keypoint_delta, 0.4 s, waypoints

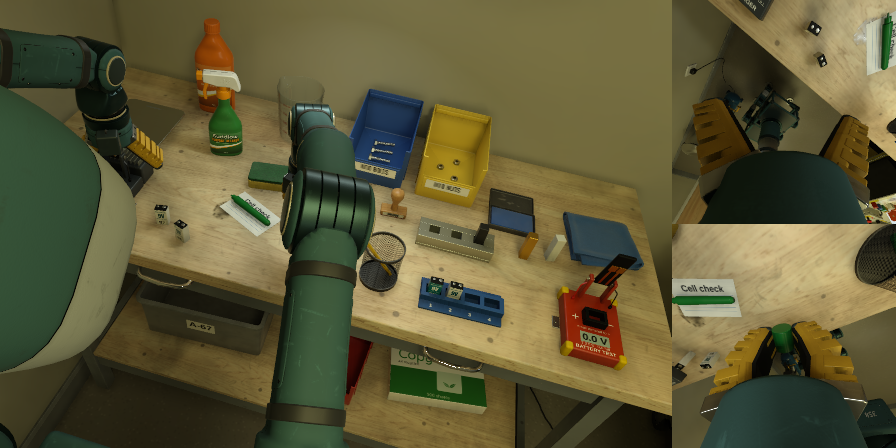R 12 713 734, -1 100 0, 84 0 -54, 19. L -312 615 696, 0 100 0, 96 0 27, 87. Camera 851, 8 71 70, 99 -11 0

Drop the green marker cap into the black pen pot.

R640478470506500498498499503 L500500500
